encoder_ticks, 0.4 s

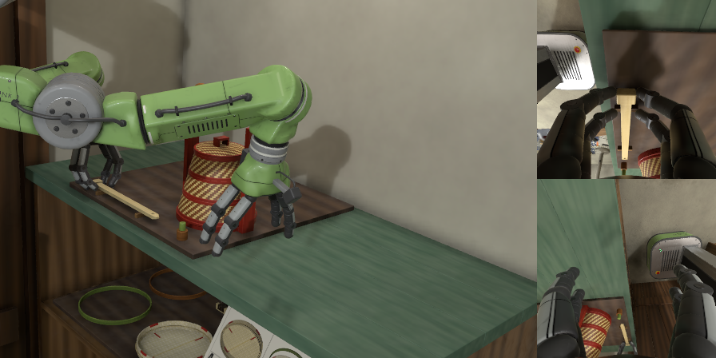R joints 36 -19 86 36 137 140 -82, 427 -391 930, 2 21 -98, -100 9 0, 126, tips 18 -74 147, 18 74 147, -18 74 147, -18 -74 147. L joints 7 -13 53 59 58 -125 -141, 486 183 832, 0 -24 -97, 100 0 1, 25, tips 19 20 147, 18 -21 147, -18 -21 147, -18 21 147. Torso joints 746. Base. Camera -326 -1183 1405, 67 67 -33, 72 -68 8
2455,1831,3026,2463,3604,3647,1115,126,18,-74,147,18,74,147,-18,74,147,-18,-74,147,2123,1902,2654,2716,2706,630,446,25,19,20,147,18,-21,147,-18,-21,147,-18,21,147,746,0,0,2048

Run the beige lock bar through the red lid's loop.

2455,1832,3026,2463,3604,3647,1115,126,18,-74,147,18,74,147,-18,74,147,-18,-74,147,2123,1902,2653,2716,2706,631,445,8,19,17,146,18,-16,147,-18,-17,146,-18,16,145,746,0,0,2048
